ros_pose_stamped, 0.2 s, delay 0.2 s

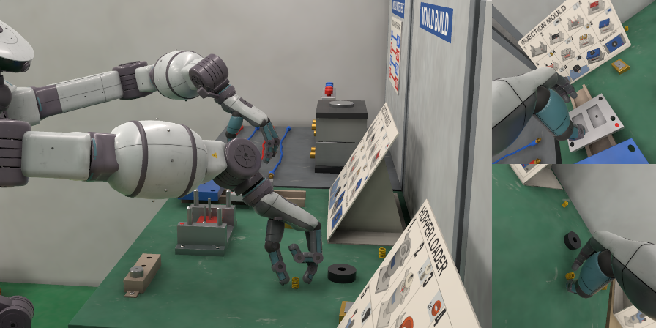R 855 -551 828, -1 -31 -95, 100 0 -1, 12, tips 22 35 153, 23 81 155, 8 54 93. L 844 27 930, 1 0 -100, -97 26 -1, 67, tips 21 -14 153, 33 -102 154, 9 -102 154. Camera 597 -1798 1381, 12 96 -25, 99 -13 -1
right_pose: {position: {x: 0.8552, y: -0.5513, z: 0.8276}, orientation: {x: 0.697, y: 0.700, z: -0.114, w: 0.109}}
right_gripper: {position: 0.0124}
right_thumb: {thumb_x: 0.0215, thumb_y: 0.0350, thumb_z: 0.1531}
right_index: {index_x: 0.0233, index_y: 0.0813, index_z: 0.1546}
right_middle: {middle_x: 0.0083, middle_y: 0.0543, middle_z: 0.0932}
left_pose: {position: {x: 0.8443, y: 0.0266, z: 0.9300}, orientation: {x: -0.609, y: 0.793, z: -0.001, w: 0.004}}
left_gripper: {position: 0.0669}
left_thumb: {thumb_x: 0.0213, thumb_y: -0.0143, thumb_z: 0.1529}
left_index: {index_x: 0.0333, index_y: -0.1015, index_z: 0.1543}
left_middle: {middle_x: 0.0093, middle_y: -0.1017, middle_z: 0.1541}

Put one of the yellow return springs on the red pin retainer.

right_pose: {position: {x: 0.8551, y: -0.5513, z: 0.8230}, orientation: {x: 0.697, y: 0.700, z: -0.113, w: 0.109}}
right_gripper: {position: 0.0085}
right_thumb: {thumb_x: 0.0215, thumb_y: 0.0385, thumb_z: 0.1531}
right_index: {index_x: 0.0233, index_y: 0.0783, index_z: 0.1546}
right_middle: {middle_x: 0.0082, middle_y: 0.0543, middle_z: 0.0934}
left_pose: {position: {x: 0.8441, y: 0.0266, z: 0.9302}, orientation: {x: -0.609, y: 0.793, z: -0.001, w: 0.004}}
left_gripper: {position: 0.0668}
left_thumb: {thumb_x: 0.0213, thumb_y: -0.0140, thumb_z: 0.1530}
left_index: {index_x: 0.0333, index_y: -0.1020, index_z: 0.1543}
left_middle: {middle_x: 0.0093, middle_y: -0.1016, middle_z: 0.1541}
